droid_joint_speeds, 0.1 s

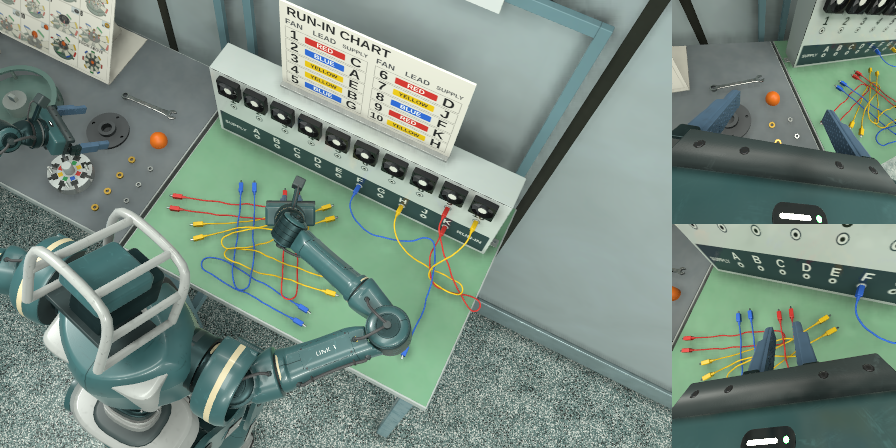R joints 106 47 -102 123 -118 56 59, 498 -93 165, 62 34 -71, 48 -88 0, 24. L joints 79 111 -74 120 -60 39 -28, 415 413 211, 75 -39 -53, -46 -89 0, 110. Torso joints 355. Base. Camera -130 -475 1593, 39 16 -90, 47 -88 4

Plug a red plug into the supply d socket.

[-0.44, -0.16, -0.19, -0.14, -0.70, -0.09, 0.41, 0.78, 0.00, 0.00, -0.03, 0.00, 0.01, -0.02, -0.03, 0.00, 0.006, 0.000, 0.000, 0.00]
